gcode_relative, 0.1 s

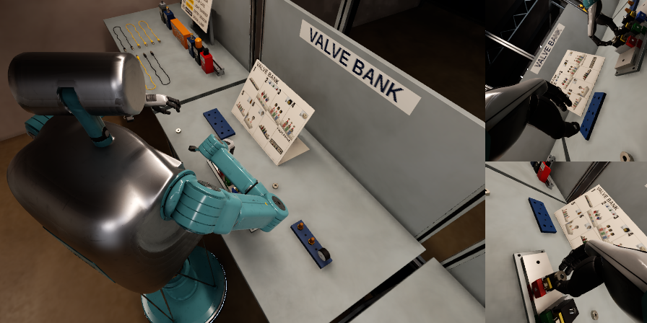R 404 -61 109, 1 0 -100, 100 6 1, 20, tips 15 29 125, 24 64 125, 7 64 125. L 480 258 173, 50 -19 -84, -45 78 -44, 35, tips 15 -22 124, 24 -71 125, 7 -72 126. Base. Camera -153 -455 977, 53 30 -79, 50 -87 0

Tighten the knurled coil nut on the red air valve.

T1 G91 G1 X-0.1 Y0.3 Z-0.4 A0.0 B-0.1 C5.4 S23.7
T1 M100 (thumb) 0.8 -1.6 0.1
T1 M100 (index) -0.2 1.7 0.1
T1 M100 (middle) 0.0 1.7 0.1
